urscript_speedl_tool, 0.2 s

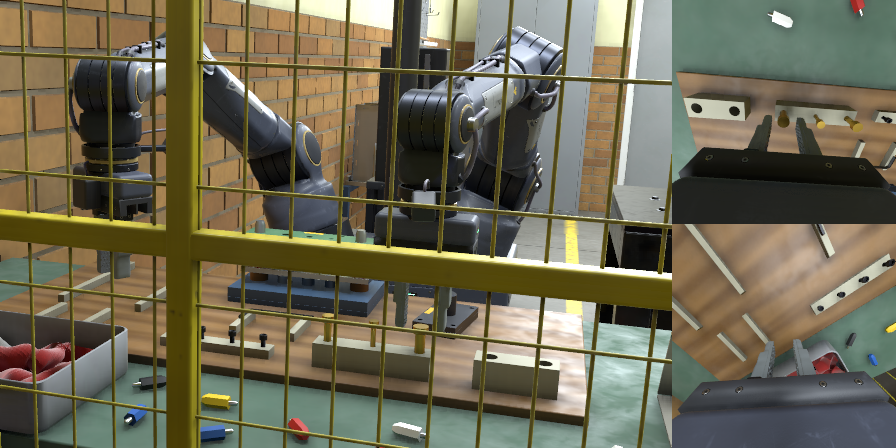R -267 271 1025, 0 100 0, 71 0 -70, 26. L 109 293 926, -1 100 0, -97 0 26, 34. Base. Camera 376, 1 20 98, 100 -4 0

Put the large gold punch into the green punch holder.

speedl(in_tool([0.000, 0.000, 0.000, 0.00, 0.00, 0.00]), a=5) # right
rq_move(195) # right
speedl(in_tool([0.001, -0.001, 0.012, 0.00, 0.00, 0.00]), a=5) # left
rq_move(176) # left
set_base([0.000, 0.000, 0.00])
